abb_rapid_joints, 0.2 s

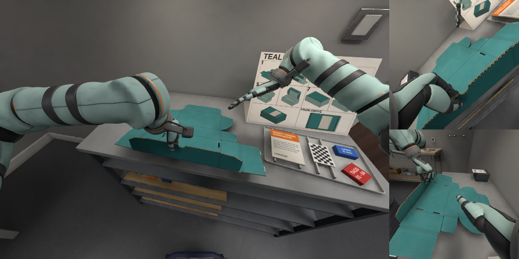R joints 91 60 -56 67 164 -116 28, 552 -201 989, -62 11 -78, 48 84 -25, 24, tips 47 87 62, 22 118 85, 3 129 86. L joints 100 54 -61 124 115 -114 120, 446 62 955, -21 3 -98, -96 16 21, 0, tips 13 -31 104, 18 -41 105, 3 -43 104. Torso joints 153. Base. Head 0 31. Camera 214 -1 1265, 70 0 -72, 0 -100 0
T_ROB_R: MoveAbsJ [91.2,60.3,-55.8,67.3,164.3,-116.4,27.8], vmax, fine, tool0;
T_ROB_R: g_MoveTo 23.9;
T_ROB_R: Set_thumb [47.2,86.8,62.3];
T_ROB_R: Set_index [21.8,118.1,84.6];
T_ROB_R: Set_middle [3.2,128.5,85.9];
T_ROB_L: MoveAbsJ [99.8,54.0,-61.4,124.3,115.0,-114.3,119.6], vmax, fine, tool0;
T_ROB_L: g_MoveTo 0.0;
T_ROB_L: Set_thumb [12.8,-31.2,104.4];
T_ROB_L: Set_index [18.5,-40.7,105.1];
T_ROB_L: Set_middle [3.1,-42.9,103.9];
Set_torso [153.2];
Set_base [0.0,0.0,0.0];
Set_head [-0.1,31.4];

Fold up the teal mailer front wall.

T_ROB_R: Set_thumb [47.2,86.9,62.2];
T_ROB_R: Set_index [22.0,120.3,81.5];
T_ROB_R: Set_middle [3.3,128.7,85.7];
T_ROB_L: MoveAbsJ [101.5,55.5,-61.0,124.5,119.6,-114.5,118.4], vmax, fine, tool0;
T_ROB_L: Set_thumb [15.0,-49.3,96.9];
T_ROB_L: Set_index [15.5,-26.0,98.4];
T_ROB_L: Set_middle [3.4,-40.6,102.9];
Set_base [-0.2,0.0,0.0];
Set_head [-0.2,31.4];
